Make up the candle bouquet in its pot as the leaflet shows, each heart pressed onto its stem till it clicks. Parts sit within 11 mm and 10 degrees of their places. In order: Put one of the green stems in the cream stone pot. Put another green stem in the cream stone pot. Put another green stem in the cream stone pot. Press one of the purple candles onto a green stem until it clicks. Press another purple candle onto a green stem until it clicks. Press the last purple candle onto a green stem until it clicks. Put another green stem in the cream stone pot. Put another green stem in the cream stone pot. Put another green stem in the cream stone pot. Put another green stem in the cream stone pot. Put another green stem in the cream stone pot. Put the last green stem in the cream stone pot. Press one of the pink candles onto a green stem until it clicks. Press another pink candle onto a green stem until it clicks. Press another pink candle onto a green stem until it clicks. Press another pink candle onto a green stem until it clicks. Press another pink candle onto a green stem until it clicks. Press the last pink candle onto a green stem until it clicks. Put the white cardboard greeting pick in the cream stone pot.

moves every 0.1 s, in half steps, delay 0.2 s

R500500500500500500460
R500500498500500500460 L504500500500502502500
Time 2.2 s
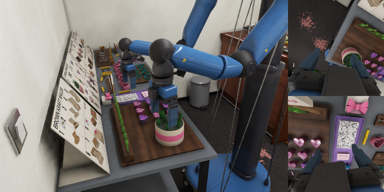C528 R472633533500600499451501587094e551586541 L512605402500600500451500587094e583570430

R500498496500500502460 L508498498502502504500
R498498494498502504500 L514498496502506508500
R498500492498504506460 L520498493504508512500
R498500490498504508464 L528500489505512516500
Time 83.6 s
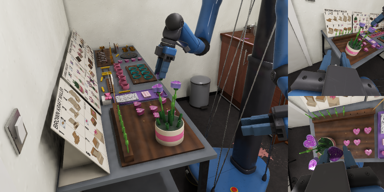C528 R513594470469592477462510592042e572583535 L568600379412534533535500594030e632588439

R499476472504470508500
R501480470504470506500
R503482468504470506500
R503484468506470506500
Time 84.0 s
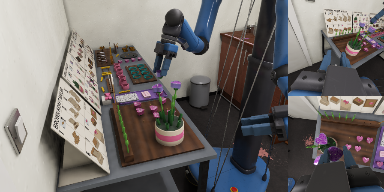C528 R512589463470592473441505580042e569581531 L568600379412534533535500594030e632588439

R503484468506470506500
R505486470506470504500
R507488472506470504500
R507492472506468504500
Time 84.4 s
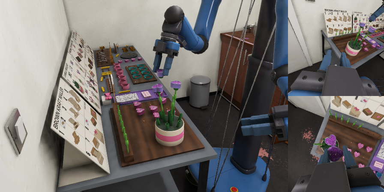C528 R513586456473592471424498564042e567578526 L568600379412534533535500594030e632588439

R507494470506468502500
R509496470508470502500
R511498472508470502500
R511500472508470500500
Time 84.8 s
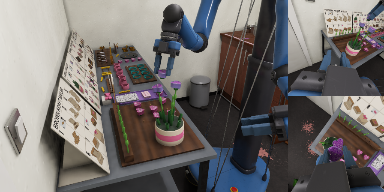C528 R515584449479593470410494544042e565574521 L568600379412534533535500594030e632588439

R511502474508470500500
R513504474506470500500
R515508475508470498500
R515510475508470496500
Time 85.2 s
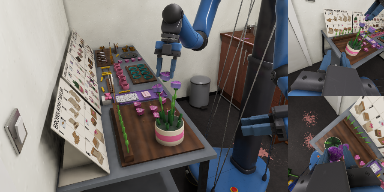C528 R517585443486595472403492521042e564570517 L568600379412534533535500594030e632588439

R517512477508470496500
R517514477508472496500
R517516477508472494500
R515514479508472494500
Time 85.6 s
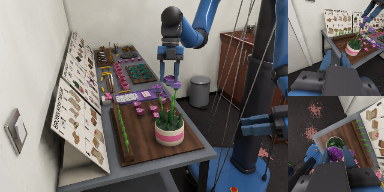C528 R521588437495597476400494498042e562566513 L568600379412534533535500594030e632588439

R515514483506474494500
R512514488504480496500
R510516492502488496500
R506516496500494498500
